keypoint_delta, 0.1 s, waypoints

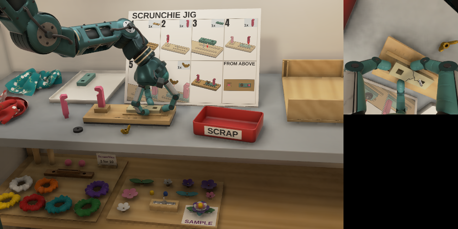R -83 516 1111, 0 100 0, -98 0 20, 47, tips 0 -32 136, 27 16 136, -27 16 136. Camera 541, -3 43 90, 100 6 0

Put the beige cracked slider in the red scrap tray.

R500501500495500501504500499t500504500i496498500m504498500
